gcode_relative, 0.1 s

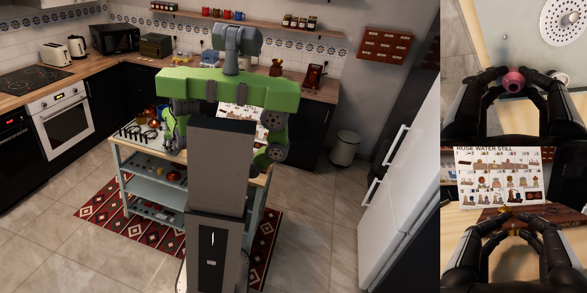R 354 25 57, 93 -35 -8, -35 -94 0, 12, tips 18 -14 147, 18 14 147, -18 16 147, -18 -18 147. L 439 407 30, 0 0 -100, 94 -35 0, 16, tips 19 16 145, 18 -17 146, -18 -17 146, -18 17 146. Base. Camera -989 -100 1109, 81 10 -58, 17 -98 6

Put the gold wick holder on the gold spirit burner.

T1 G91 G1 X-0.1 Y-0.2 Z-1.4 A0.0 B0.0 C0.0 S12.3
T1 M100 (middle) 0.0 -1.1 0.0
T1 M100 (ring) 0.0 1.2 -0.1
T2 G91 G1 X0.0 Y0.0 Z0.0 A0.0 B0.0 C0.0 S0.9
